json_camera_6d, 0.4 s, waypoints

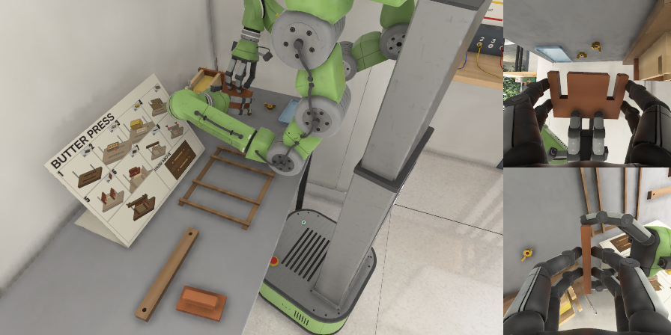R -45 -262 1098, -26 88 40, -50 23 -83, 9, tips 19 -13 147, 18 12 148, -18 12 148, -18 -13 147. L -58 -227 1108, 50 -24 83, -84 -40 38, 106, tips 19 62 147, 18 -60 147, -18 -61 147, -18 61 147. Base. Camera 819, 0 -68 -74
{"right": {"position": [-0.045, -0.262, 1.098], "rotation": [0.826, 0.415, -0.381, -0.501, 0.232, -0.834], "gripper": 0.009, "thumb": [0.019, -0.013, 0.147], "index": [0.018, 0.012, 0.148], "middle": [-0.018, 0.012, 0.148], "ring": [-0.018, -0.013, 0.147]}, "left": {"position": [-0.058, -0.227, 1.108], "rotation": [-0.239, 0.886, 0.399, -0.835, -0.397, 0.381], "gripper": 0.106, "thumb": [0.019, 0.062, 0.147], "index": [0.018, -0.060, 0.147], "middle": [-0.018, -0.061, 0.147], "ring": [-0.018, 0.061, 0.147]}, "base": [0.000, 0.000, 0.000]}

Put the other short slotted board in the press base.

{"right": {"position": [-0.045, -0.262, 1.099], "rotation": [0.826, 0.415, -0.382, -0.502, 0.231, -0.834], "gripper": 0.000, "thumb": [0.019, 0.021, 0.126], "index": [0.018, -0.031, 0.115], "middle": [-0.018, -0.031, 0.115], "ring": [-0.018, 0.031, 0.116]}, "left": {"position": [-0.057, -0.227, 1.108], "rotation": [-0.239, 0.885, 0.399, -0.835, -0.397, 0.380], "gripper": 0.107, "thumb": [0.019, 0.063, 0.147], "index": [0.018, -0.062, 0.147], "middle": [-0.018, -0.062, 0.147], "ring": [-0.018, 0.062, 0.148]}, "base": [0.000, 0.000, 0.000]}
